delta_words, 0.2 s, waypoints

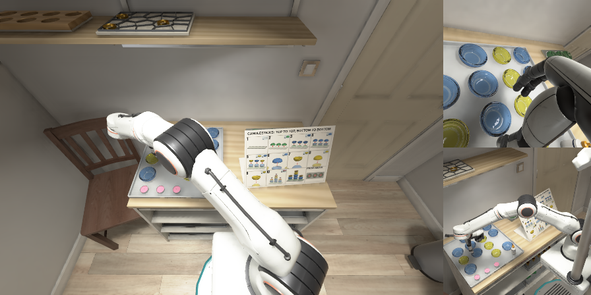R -275 710 576, 2 100 -1, 76 -1 65, 97, tips 21 8 177, 34 125 178, 9 125 178, -14 57 94, -30 55 84. Base. Head 0 50. Camera 828, 0 77 64, 100 0 0

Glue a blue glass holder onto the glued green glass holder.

R left 2 down 16 away 4 tipaway 1 cw 2 tipleft 1i500500500m500500500r500500500l500500500 B500500500
